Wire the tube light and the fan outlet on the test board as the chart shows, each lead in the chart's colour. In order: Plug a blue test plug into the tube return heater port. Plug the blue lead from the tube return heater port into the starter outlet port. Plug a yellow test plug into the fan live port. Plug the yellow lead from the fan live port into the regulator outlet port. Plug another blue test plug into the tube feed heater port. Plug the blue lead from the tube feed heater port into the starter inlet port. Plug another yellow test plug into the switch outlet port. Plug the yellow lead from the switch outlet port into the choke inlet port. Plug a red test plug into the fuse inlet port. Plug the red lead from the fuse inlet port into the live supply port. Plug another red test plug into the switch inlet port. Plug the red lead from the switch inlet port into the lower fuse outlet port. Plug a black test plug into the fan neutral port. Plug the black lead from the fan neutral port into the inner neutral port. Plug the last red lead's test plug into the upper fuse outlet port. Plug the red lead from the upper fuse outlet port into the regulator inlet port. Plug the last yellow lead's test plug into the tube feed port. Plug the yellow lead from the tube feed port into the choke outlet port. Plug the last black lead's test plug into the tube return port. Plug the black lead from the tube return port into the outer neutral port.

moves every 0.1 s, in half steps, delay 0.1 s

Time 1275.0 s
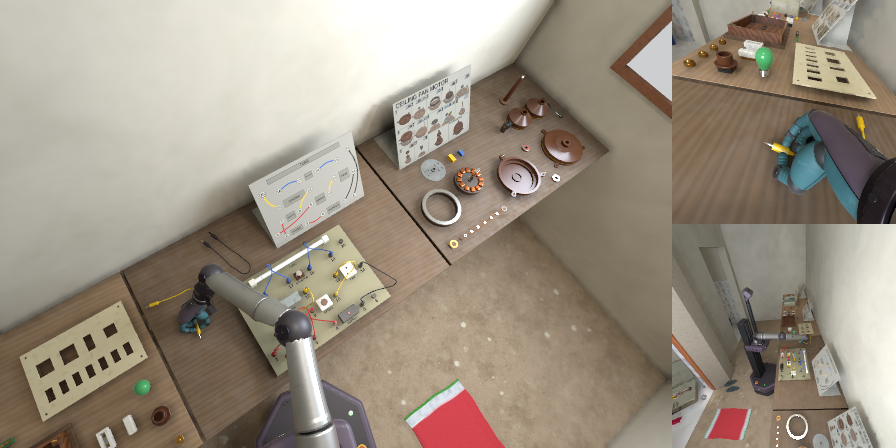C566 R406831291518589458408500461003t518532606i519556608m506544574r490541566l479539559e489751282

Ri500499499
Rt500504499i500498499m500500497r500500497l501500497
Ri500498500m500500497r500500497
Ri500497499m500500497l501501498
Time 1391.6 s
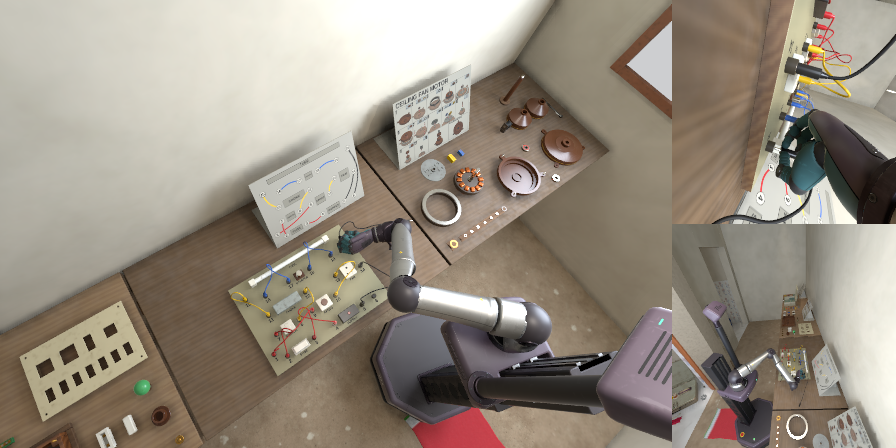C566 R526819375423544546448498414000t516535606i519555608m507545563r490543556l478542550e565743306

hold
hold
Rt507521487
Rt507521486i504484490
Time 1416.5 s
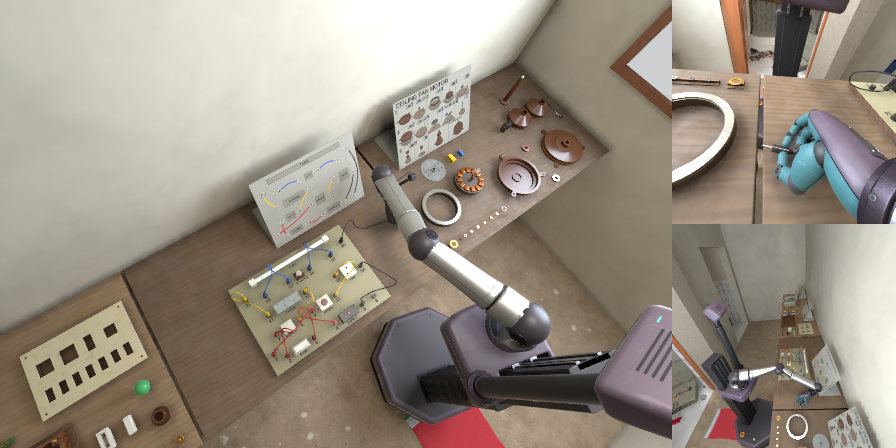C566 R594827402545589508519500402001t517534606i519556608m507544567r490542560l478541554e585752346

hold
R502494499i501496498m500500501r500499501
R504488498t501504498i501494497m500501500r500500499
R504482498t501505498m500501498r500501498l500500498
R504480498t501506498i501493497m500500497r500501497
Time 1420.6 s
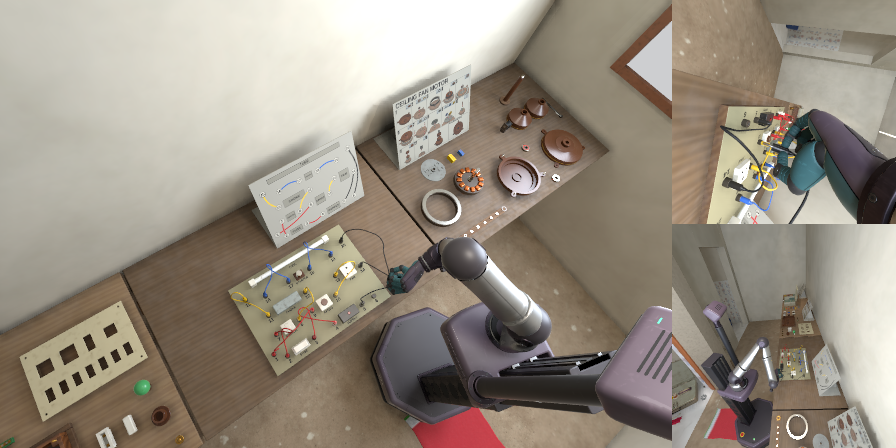C566 R563801330418553520476500403001t518535606i519555608m507545563r490543556l478542551e586692316

R460548452505504517500t501511494i502489494
R472552466503502512500t501513493i502488493e461562506
R488546481t501514492i502487491
R494536492t501510495i499490494r500500499
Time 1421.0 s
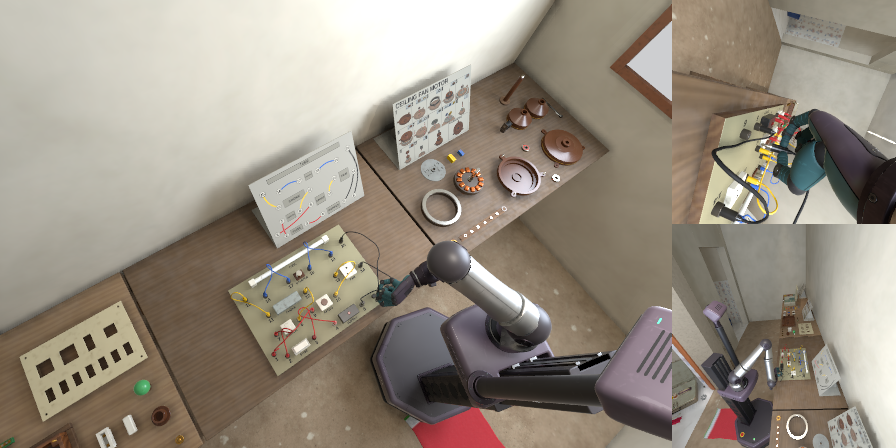C566 R556810323414545524474500404001t518534606i522555608m507545563r490543556l478542551e579703317

R501520497t501506497i498494496
hold
hold
hold
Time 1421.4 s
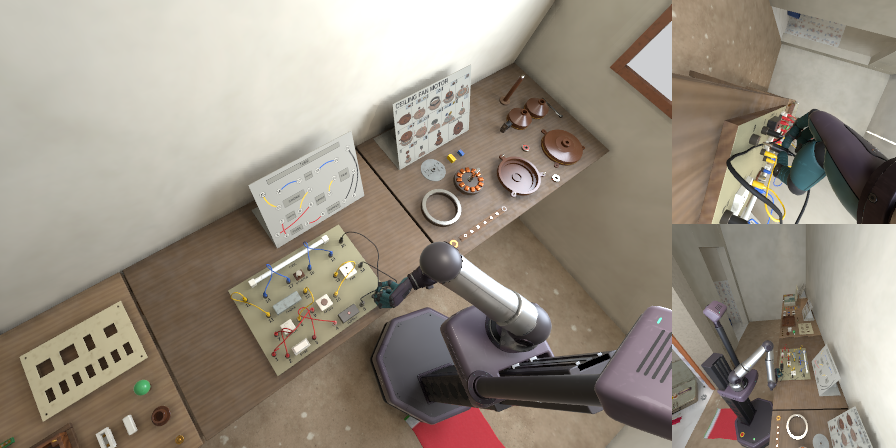C566 R556812322413544524474500404001t518534606i519555608m507545563r490543556l478542551e578706318

hold
R502502499502500504500
R503502501502500506500
R504504500503500507500
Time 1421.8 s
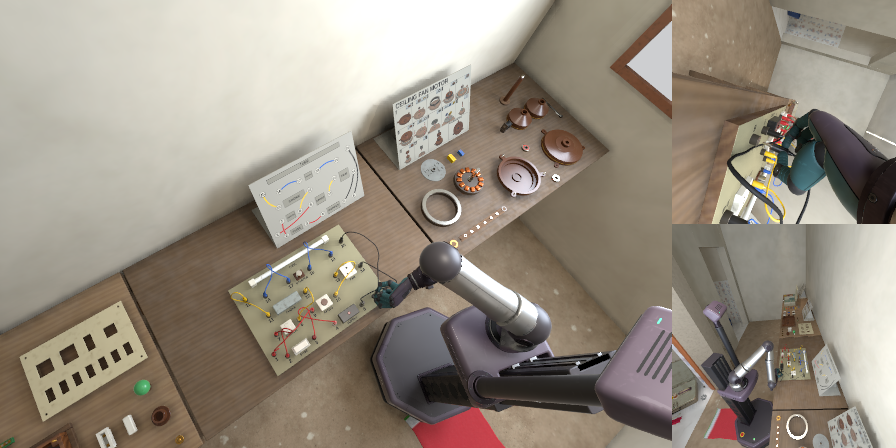C566 R556813322413543524474500403001t518534606i519555608m507545563r490543556l478542551e578707319

R504502500501500508500
hold
hold
hold
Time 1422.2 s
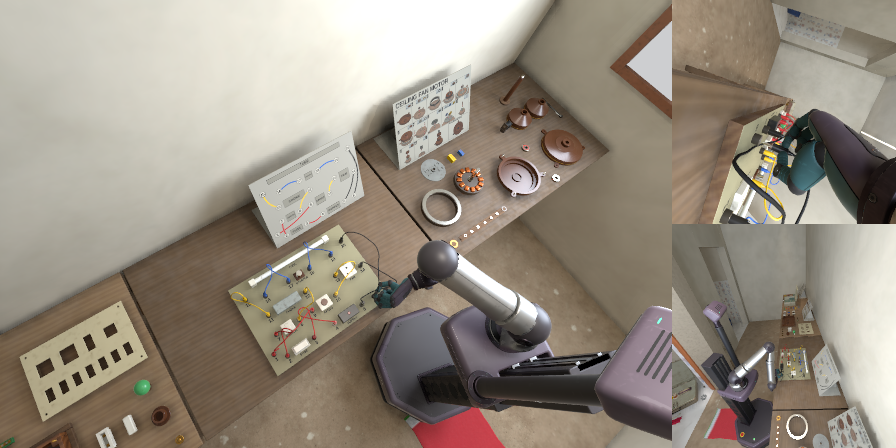C566 R556813323411540524474500404001t518534606i519555608m507545563r490543556l478542551e577709320

hold
R504500498
R503502497
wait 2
R501502497
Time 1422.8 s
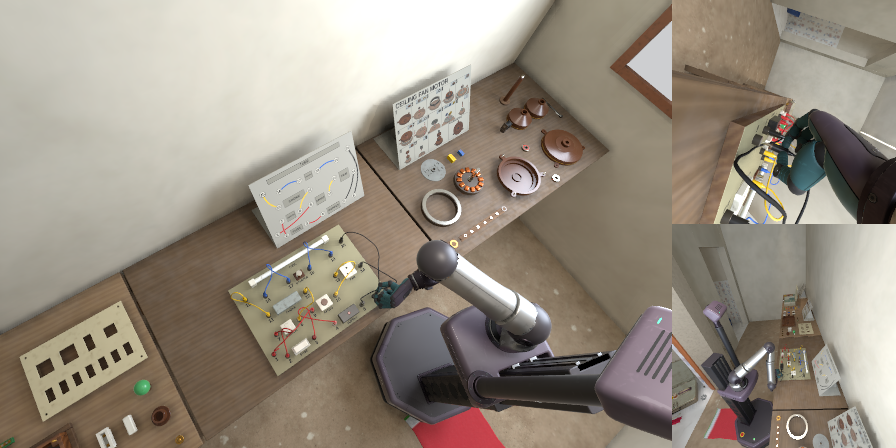C566 R556813322411540524474500404001t518534606i519555608m507545563r490543556l478542551e577709320

R502504499
R502506499
R502506499
R502506499
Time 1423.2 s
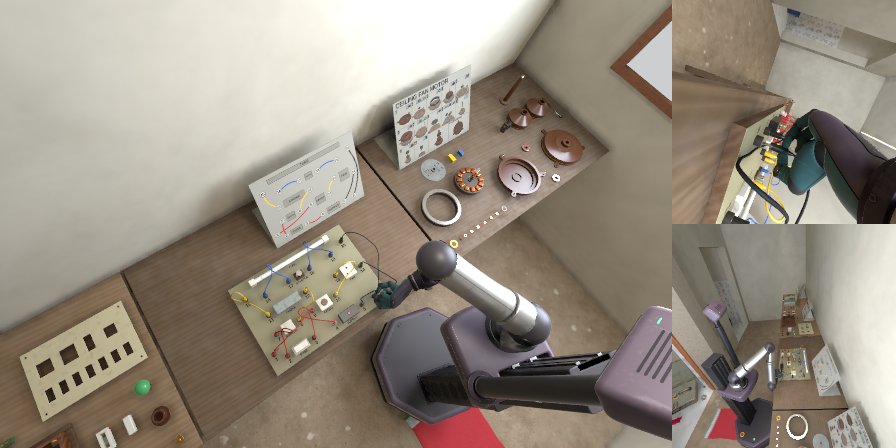C566 R556814322411540524474500403001t518534606i519555608m507545563r490543556l478542551e577710321

R502506499
R502506499
R502508499
hold
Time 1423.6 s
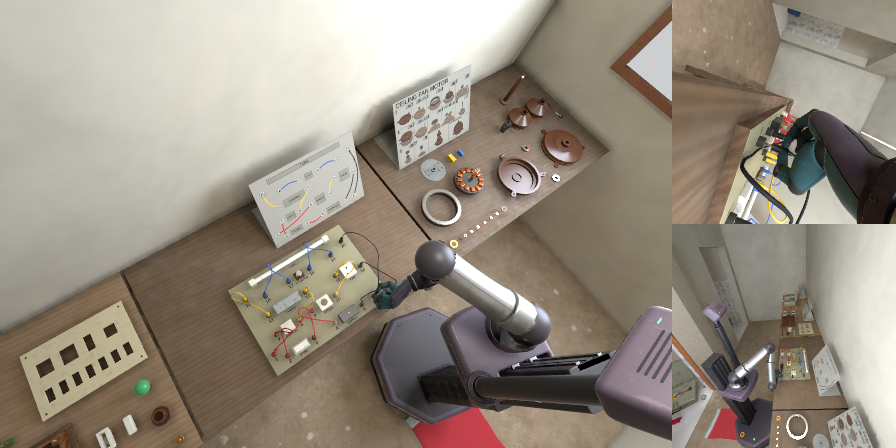C566 R556815322411540524474500403001t518534606i519555608m507545563r490543556l478542551e576711321

Rt501508496i502493496
Rt501509495i502491495
Rt501511494i502490494
R504500498t501512494i502488493
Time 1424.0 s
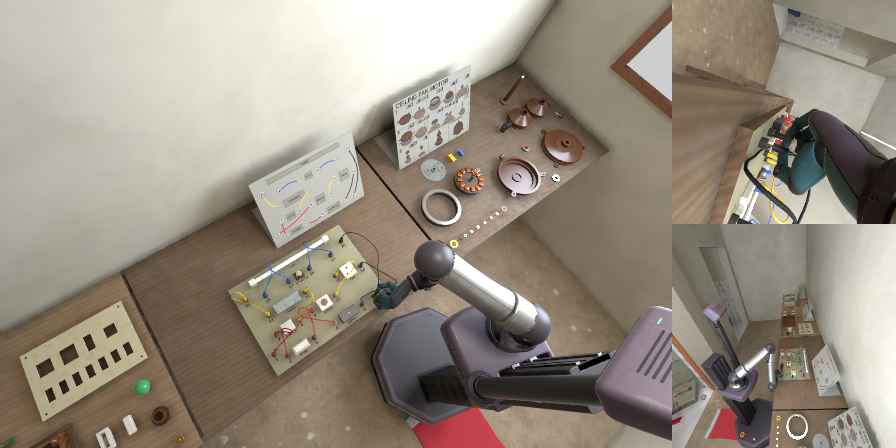C566 R556816322411540524474500403001t518535606i520555608m507545563r490543556l478542551e576712321

Rt501513493i502487492
Rt501509496i502491495
Rt501506497i502494496
Rt501507497i502493496
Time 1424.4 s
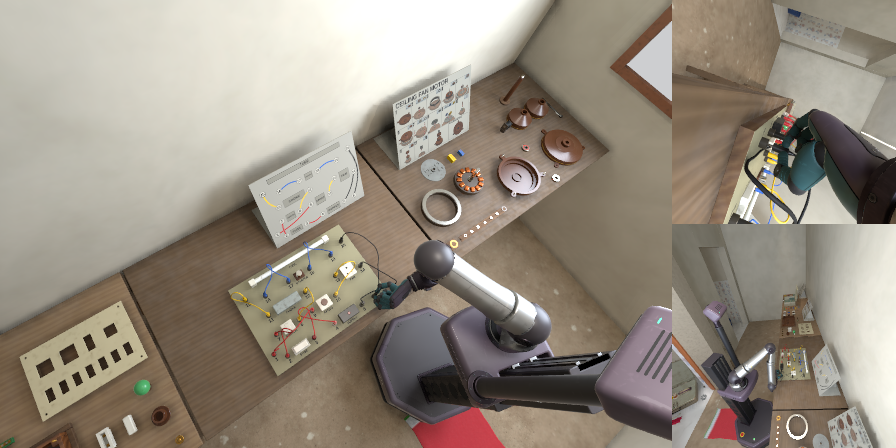C566 R556816322411540524474500404000t518535606i519555608m507545563r490543556l478542551e576712321

R502502499t501510495i501490494
Rt501512493i501488492
R500504500t501512494i502489493
R500506500t502512493i503488492
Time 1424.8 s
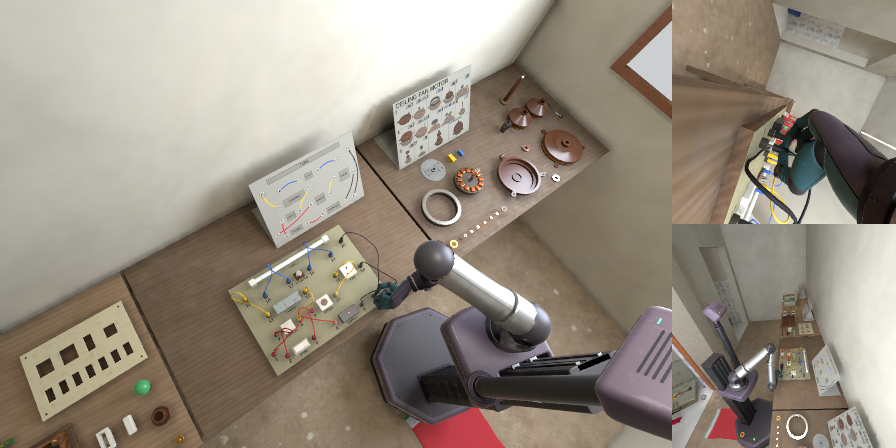C566 R556816322411540524474500404000t518535606i519555608m507545563r490543556l478542551e576712321

Rt502514492i502486491
R502506499t503516491i504484490
R502506499t503518489i504483488
R502508499t503519489i504482487
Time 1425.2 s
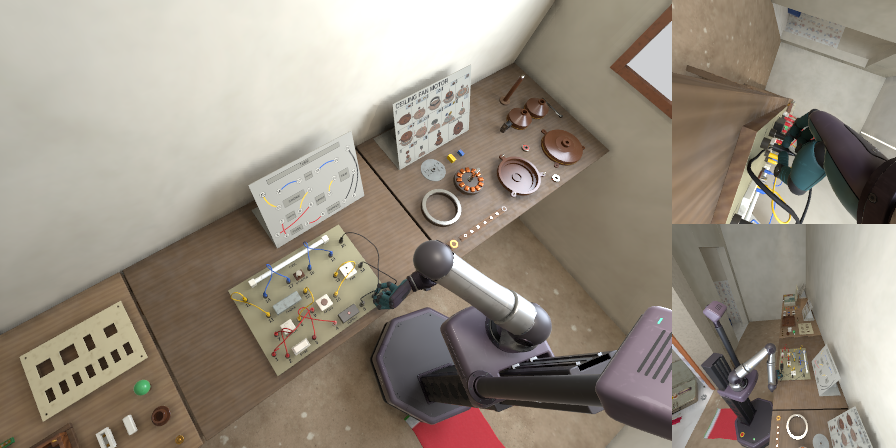C566 R556817322411540524474500403000t517535606i519555608m507545563r490543556l478542551e576713322

hold
hold
hold
hold
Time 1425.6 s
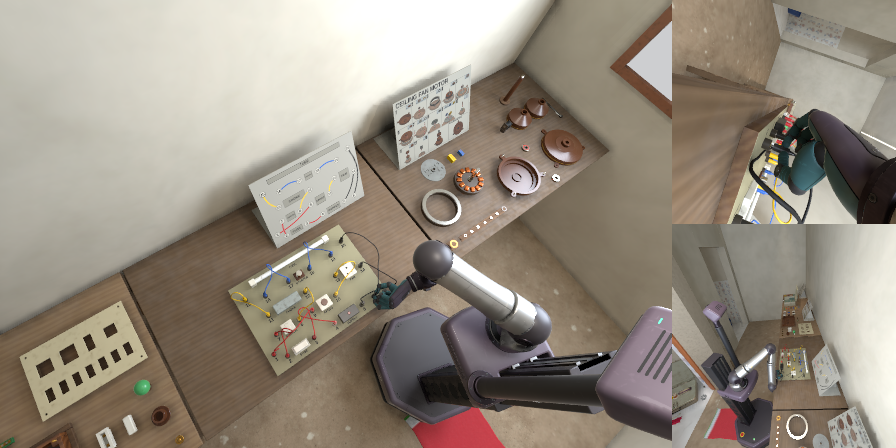C566 R556817322411540524474500404000t517535606i519555608m507545563r490543556l478542551e576713322

hold
R502506499
R504508498
R504510498
R501510497
R501510497
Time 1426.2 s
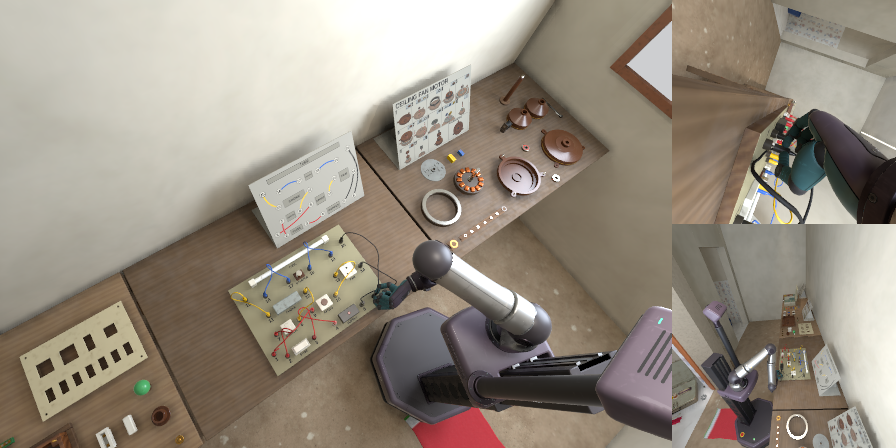C566 R556818322411540524474500404000t516535606i519555608m507545563r490543556l478542551e576714322

R501510497
R502510499
R502510499
R502512499
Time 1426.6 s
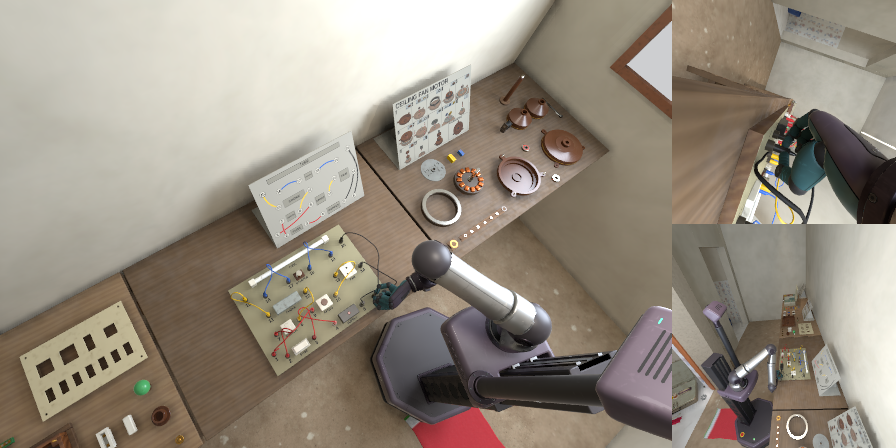C566 R556819322411540524474500404000t516535606i519555608m507545563r490543556l478542551e575715322

R502514499
R502514499
R502498499
hold
